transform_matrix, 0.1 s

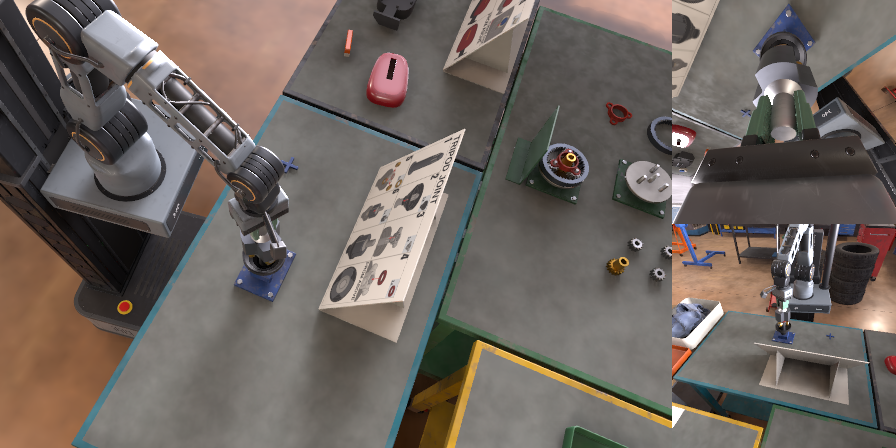R 412 -109 243, 0 0 -100, -67 -75 0, 26. Base. Camera 582 -511 1150, -3 44 -90, 97 24 9
matrix: 0.746 -0.666 -0.002 0.412 -0.666 -0.746 -0.002 -0.109 0.000 0.003 -1.000 0.243; gripper: 0.026
base: 0.000 0.000 0.000

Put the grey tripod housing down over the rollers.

matrix: 0.746 -0.666 -0.001 0.411 -0.666 -0.746 -0.003 -0.108 0.001 0.003 -1.000 0.245; gripper: 0.000
